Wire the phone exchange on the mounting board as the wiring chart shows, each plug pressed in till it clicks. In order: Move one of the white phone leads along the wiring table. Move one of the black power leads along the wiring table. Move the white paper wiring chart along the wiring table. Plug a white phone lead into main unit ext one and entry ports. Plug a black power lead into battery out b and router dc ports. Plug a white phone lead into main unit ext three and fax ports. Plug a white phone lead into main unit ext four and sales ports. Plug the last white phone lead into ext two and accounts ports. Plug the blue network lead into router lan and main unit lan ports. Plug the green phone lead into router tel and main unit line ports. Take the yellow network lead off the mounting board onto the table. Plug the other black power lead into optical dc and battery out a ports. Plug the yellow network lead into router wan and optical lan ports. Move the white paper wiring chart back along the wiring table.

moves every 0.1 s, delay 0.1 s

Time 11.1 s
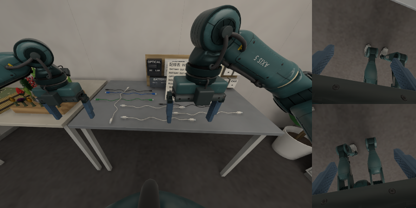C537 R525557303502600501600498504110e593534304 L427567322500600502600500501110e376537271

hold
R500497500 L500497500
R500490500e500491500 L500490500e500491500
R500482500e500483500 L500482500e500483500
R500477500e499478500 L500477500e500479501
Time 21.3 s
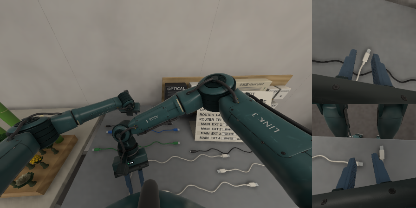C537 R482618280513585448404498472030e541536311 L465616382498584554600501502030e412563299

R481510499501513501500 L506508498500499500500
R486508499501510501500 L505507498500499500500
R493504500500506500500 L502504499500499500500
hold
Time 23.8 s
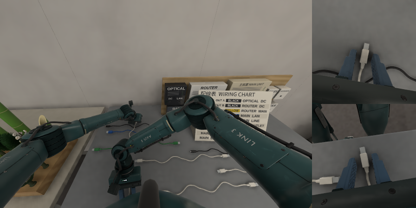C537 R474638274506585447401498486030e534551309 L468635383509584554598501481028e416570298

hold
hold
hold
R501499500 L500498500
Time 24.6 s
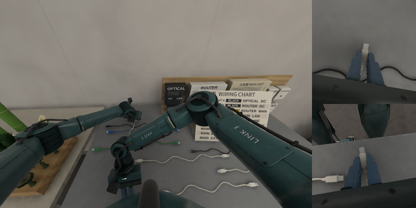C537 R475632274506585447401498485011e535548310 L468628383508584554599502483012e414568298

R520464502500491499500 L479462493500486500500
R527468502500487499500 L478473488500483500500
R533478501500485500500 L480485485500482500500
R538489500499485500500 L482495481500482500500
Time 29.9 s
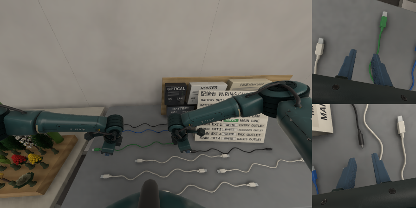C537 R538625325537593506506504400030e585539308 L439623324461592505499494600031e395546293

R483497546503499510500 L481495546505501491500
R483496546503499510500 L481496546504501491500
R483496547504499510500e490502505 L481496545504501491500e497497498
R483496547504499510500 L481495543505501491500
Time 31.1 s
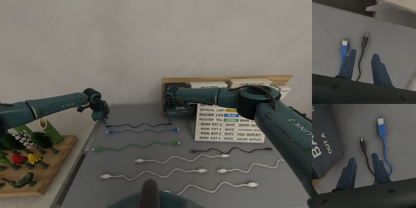C537 R522620371505598518505517402030e574544311 L421619368492598520498480598031e393546291

hold
hold
R499508502500501500493 L498508502500501500493
R499517504 L497516504
R499524504 L496524505500501500500
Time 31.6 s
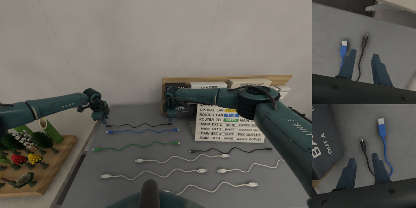C537 R521621372505598518504518402027e573545311 L420620369492598520499480598029e393547291

R499526505 L497526505
R500525505 L498525504
R501521505 L498521504
R502516504 L499515503
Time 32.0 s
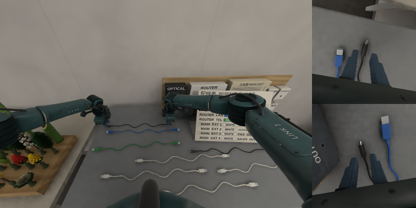C537 R521632374505598517504517402023e569551311 L419631371492598520500480598024e396553293

R501512502 L499511502
R501506501
hold
L500500500
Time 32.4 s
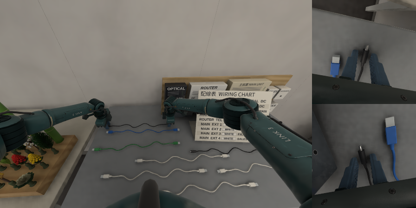C537 R522637375506598518504517402023e567555311 L419636372492598520500480598024e398555294

hold
hold
R500501500500501504500
R501501500500501509500
R501500499500500513500
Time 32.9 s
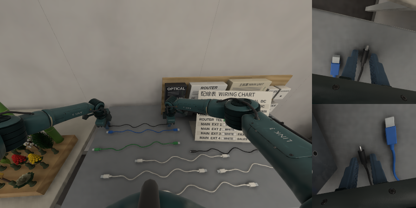C537 R522637375501598518503518402023e568555311 L419636372492598520500480598024e398555294

R501499499500500516500
R501499499499501518500
R502498500499501518500
R502497501500500516500
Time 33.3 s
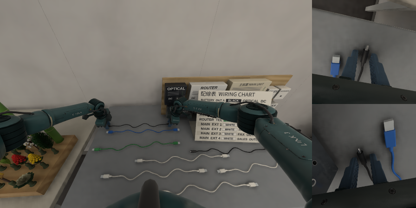C537 R522636374477596517498517402023e579557308 L419636372492598520500480598024e398555293

R501497501500500514500
R500499500499500511500
R501499500500500507500
R501499500500500504500
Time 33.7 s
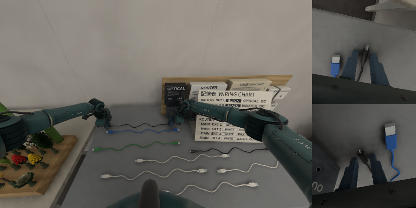C537 R522635374460590517495516401023e585562304 L419636372492598520500480598024e398555293

hold
hold
hold
R500501500500500495500
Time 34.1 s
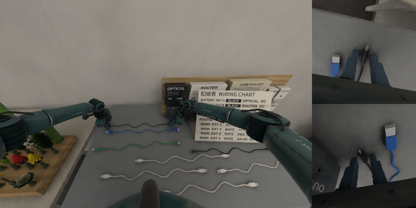C537 R523635374458589517494516401023e587563304 L419636372492598520500480598024e398555293

R500502500500500491500
R499502500501500487500
R500503500501499484500
R501502500501499482500
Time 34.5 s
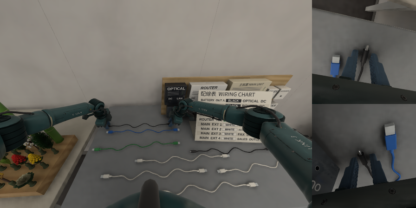C537 R523636374472594517497517402023e583560306 L419636372492598520500480598024e398555293

R502502500500500482500
R502502501500500484500
R501502501501499486500
R501502500501499489500
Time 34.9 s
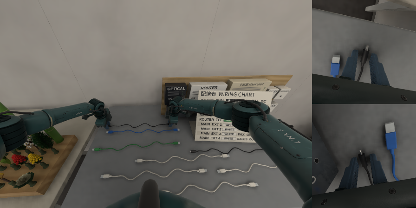C537 R523637375496598517502518402024e574556310 L419636372492598520500480598024e398555293

R501501500501500493500
R501501500500500496500
hold
R501502500
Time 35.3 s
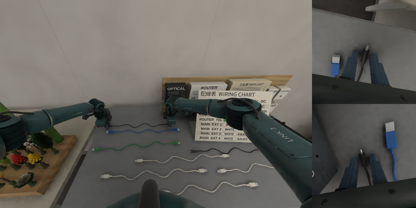C537 R523637375506598518505518402023e569555311 L419636372492598520500480598024e398555293

hold
R501502500500500500477 L500500501500501500476
hold
hold
L500501500
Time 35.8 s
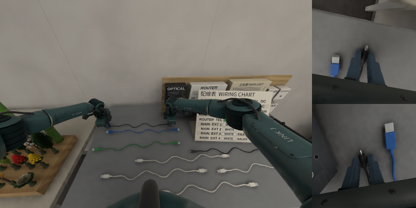C537 R524637375506598518505518402012e569555311 L419636372493598521500479598012e399555294

R500499500 L500499500
R500489500 L500489499
R499475498 L500476498
R500462490e515473501 L501463492500499500500
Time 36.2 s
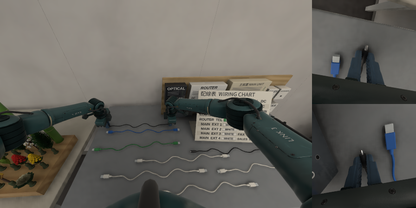C537 R524636374506598518505518402011e570554311 L419634371492598520501480598011e398554293

R501454483 L502457483
R502454476 L502454475
R502458471 L502456469
R507465465 L508463463
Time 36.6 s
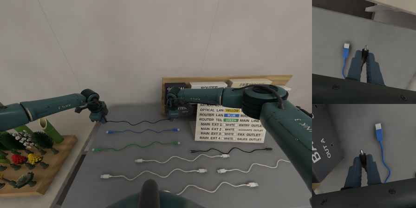C537 R524618368506598519505518402011e578541310 L419616365492597521500479598011e389545288

R513472459 L514473458499499500500
R520484455 L520485455e487489483
R524495454 L524495455e490492486
R526501455e536494478 L525501456
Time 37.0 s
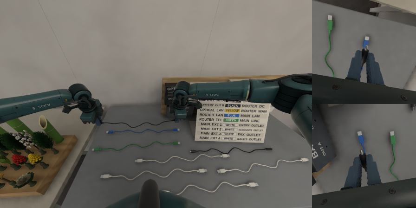C537 R529605351506598519505519402011e592533304 L425604348492597521499479598011e381539278

R525501458 L524502458
R520500466 L520501466
R515501475 L515502475
R507500487 L508501487499499500500
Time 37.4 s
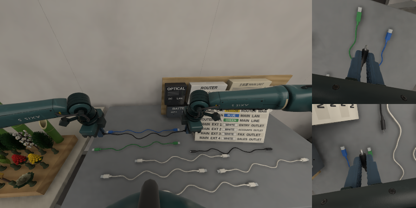C537 R539605333505598519505518402011e606531295 L435604330492597521499479598011e378538275

R502500496500499500500
hold
L500500500
hold
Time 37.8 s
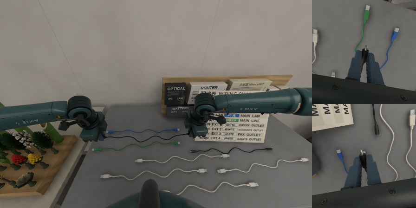C537 R541605330505598518505518402011e609531292 L437604327492598520498480598011e378538275

B496497500
B490492500
B484486500
B478480501
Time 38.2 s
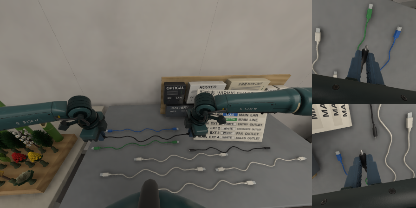C537 R541605330506598518505518402011e608531293 L437604327492598520498480598011e378538275

B473476501
B468472501
B464469501
B461466501
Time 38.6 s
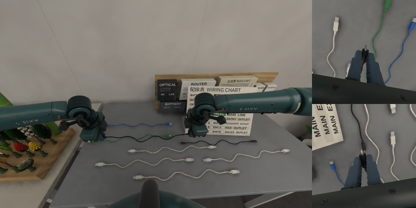C537 R541605330505598518505518402011e607531294 L437604327492598520498480598011e377538277

B460465501
B459464501
B460465501
B462467501
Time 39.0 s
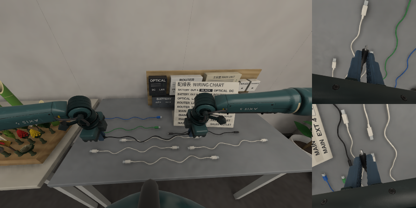C537 R541605330505598518505518402011e607531294 L436604327492598520498480598011e376538277

B465469501
B468472501
B472476500
B478481500
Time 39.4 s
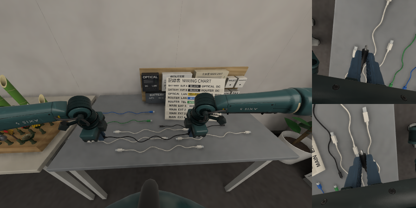C537 R541605330505598519505518402011e607532294 L436604327491598520498480598011e377538276

B484486500
B491492501
hold
hold
